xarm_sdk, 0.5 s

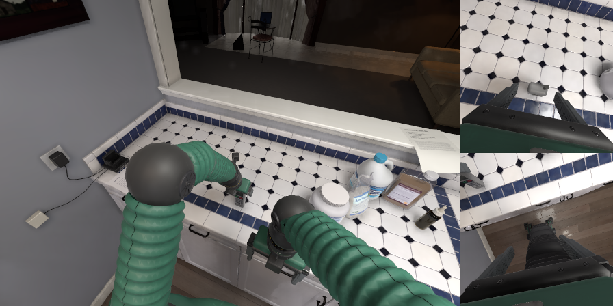R 311 22 239, 0 0 -100, 0 -100 0, 110. L 561 233 137, 45 2 -89, 4 -100 0, 88. Base. Head 28 44. Camera 106 39 822, 64 33 -70, 46 -89 0
right.set_servo_cartesian([311.4, 22.3, 239.0, 179.9, 0.0, 0.0])
right.set_gripper_position(850)
left.set_servo_cartesian([561.1, 233.3, 137.5, -179.9, -26.7, 2.4])
left.set_gripper_position(680)
base.move(0.0, 0.0, 0.0)
head.move(27.6, 44.0)

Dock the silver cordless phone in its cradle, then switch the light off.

right.set_servo_cartesian([311.3, 22.3, 239.0, 179.9, 0.0, 0.0])
left.set_servo_cartesian([579.3, 232.7, 102.1, -180.2, -27.3, 2.0])
